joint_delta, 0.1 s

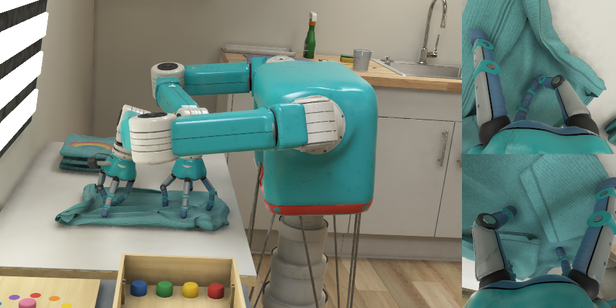R joints 89 20 -83 113 81 -83 -66, 299 9 753, 0 -1 -100, -100 6 0, 92, tips 0 -52 123, 94 0 110, 0 54 122, -92 0 112. L joints 85 28 -79 94 -112 82 84, 487 39 755, 24 2 -97, 97 0 24, 0, tips 0 2 122, 88 0 115, 0 -5 122, -86 0 116. Torso joints 311. Base. Camera 297 1572 1343, -6 -96 -28, -100 4 8

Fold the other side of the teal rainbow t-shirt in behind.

R500499497501495500502498t500500500m500498500r497500498 L500501499503495498503500t500473476i498500501m500537462r506500503
